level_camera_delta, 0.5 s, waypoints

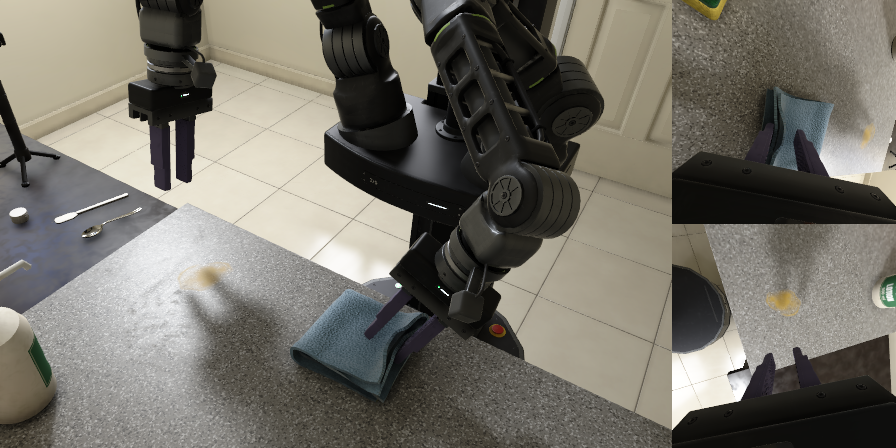R -235 467 693, -11 98 -18, -54 -21 -81, 30. L 72 547 456, -46 89 9, -76 -44 49, 34. Camera 1496, 1 62 78, 100 -1 0

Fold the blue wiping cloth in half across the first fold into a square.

R500500500 L523463499490501481550
